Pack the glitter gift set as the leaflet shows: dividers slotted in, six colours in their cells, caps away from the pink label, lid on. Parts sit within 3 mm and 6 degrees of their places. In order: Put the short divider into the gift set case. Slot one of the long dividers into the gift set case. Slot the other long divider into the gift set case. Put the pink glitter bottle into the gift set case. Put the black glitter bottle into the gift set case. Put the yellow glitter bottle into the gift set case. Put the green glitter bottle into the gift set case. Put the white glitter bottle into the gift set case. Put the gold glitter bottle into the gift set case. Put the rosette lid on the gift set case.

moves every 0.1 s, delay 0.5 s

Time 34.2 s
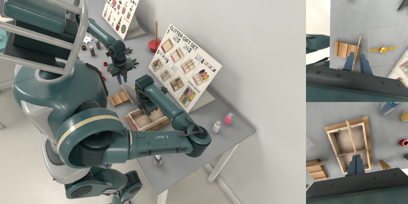C551 R494700393505600504553501415001e533646328 L460696442499600500586501551020e402627489

R497500499
R498501499
R499501499500501501500
hold
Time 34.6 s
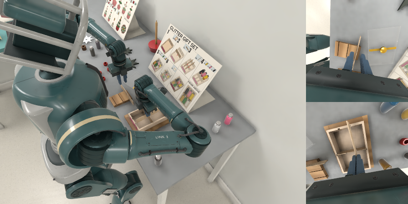C551 R493700393505600504552501415001e533647328 L460696442499600500586501551020e402627489

R500500500500500500500
hold
hold
hold
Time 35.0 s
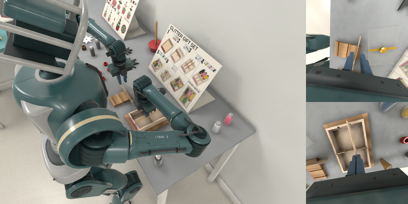C551 R492700392504600504552501415001e533647328 L460696442499600500586501551020e402627489

R500501500
R500502500
R500503500
R500503500
R500503500
R499503500
R499503500
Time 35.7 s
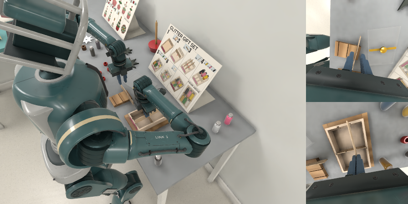C551 R492700392504600504552501415001e533647328 L460696442499600500586501551020e402627489

R499504500
R500505500
R500504500
R501504500499500502500
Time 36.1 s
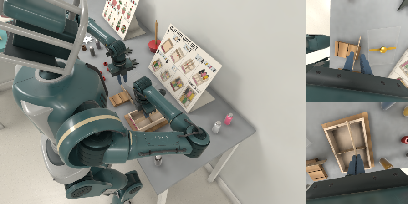C551 R492702392504600504552501415001e533648328 L460696442499600500586501551020e402627489

R501504500498500503500
R501504500498500503500
R501504501
R500505500499500501500
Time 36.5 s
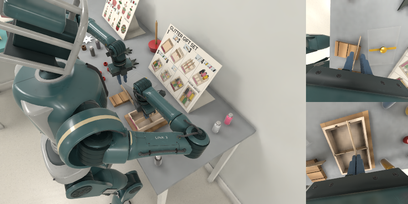C551 R492703392504600504552501415001e533649328 L460696442499600500586501551020e402627489

R500506500
R500506500
R500505500
R500505500
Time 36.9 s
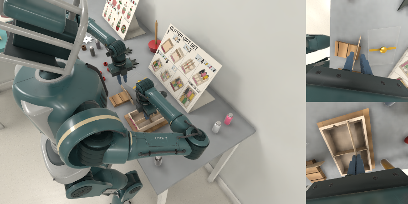C551 R492705392500600501552501414001e532649327 L460696442499600500586501551020e402627489

R500506500
R500506500
R500504500
hold
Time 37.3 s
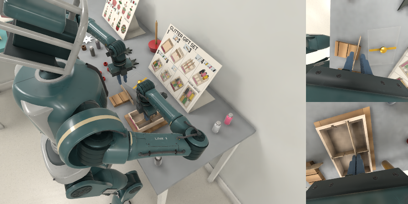C551 R492708392499600501552501415001e532651327 L460696442499600500586501551020e402627489

hold
R500500500
hold
hold
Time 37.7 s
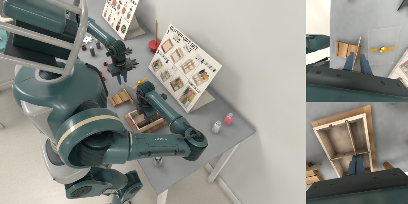C551 R492710392500600501552501414001e532652327 L459696442499600500586501551020e402627489

hold
R500500500500500500515
R500500500500500500513
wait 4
R500495500 L503503495
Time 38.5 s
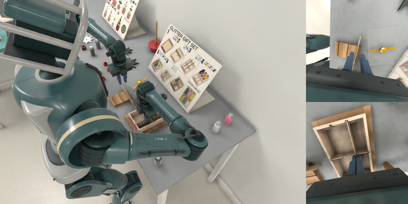C551 R492710392500600500552501415001e532651327 L460696442499600500586501551020e402627489

R501489499 L506507489
R504483493 L510511484
R508480485 L512512482
R513479475 L511510484
R516481466 L507507489
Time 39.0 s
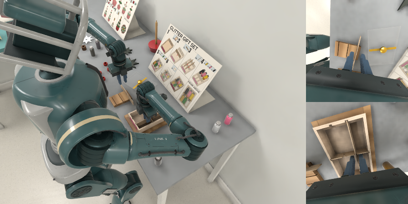C551 R492710392500600500552501415013e532651327 L460696442499600500586501551020e402627489

R519484460 L504503494500500499500
R521486456
R522487455
R522487457
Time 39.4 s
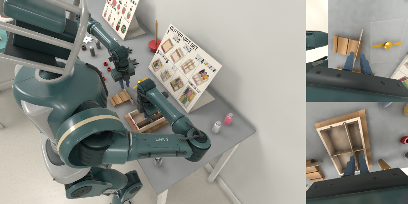C551 R494703389500600501552501414013e534648324 L464700436499600500586501551020e412630488

R520488460
R518489464
R513492473
R509494482
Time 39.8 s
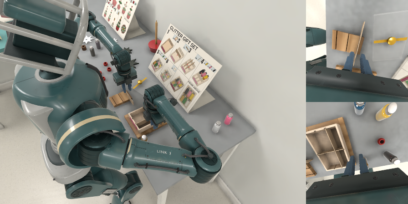C551 R502695372500600501552501415013e536641303 L466702433500600500586500551020e416632488

R505497491
hold
R500500500500500500500
hold
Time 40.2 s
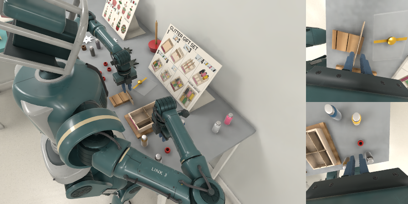C551 R511690354500600501552501415013e530635279 L466702433500600500586500551020e416632488

L500501500
L500504500
L500509500
L500513499
L499515499
L499515500
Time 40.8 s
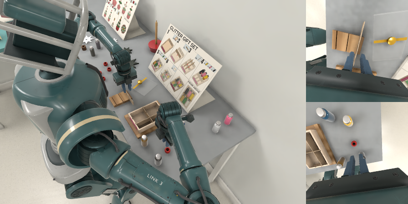C551 R513688349500600501552501415013e527633273 L466702433500600500586500551020e416632488

L500514500
L500510500
L500506500
L500503500
